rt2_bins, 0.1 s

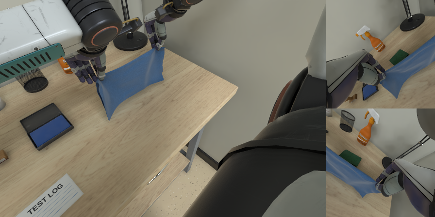R 468 -412 148, 0 0 -100, 100 -3 0, 0, tips 16 40 122, 21 53 121, 4 50 123, -12 48 119, -28 75 108. L 470 -196 149, 1 0 -100, -100 2 -1, 0, tips 18 -45 122, 21 -59 122, 4 -49 124, -12 -48 120, -28 -50 106. Camera 93 -55 457, 44 -45 -78, -72 -69 0

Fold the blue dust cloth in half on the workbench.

0 125 128 130 128 128 128 255 128 128 128 128 128 128 128 128 128 128 128 128 128 128 128 126 128 129 128 128 128 255 128 128 128 128 128 128 128 128 128 128 128 128 128 128 128
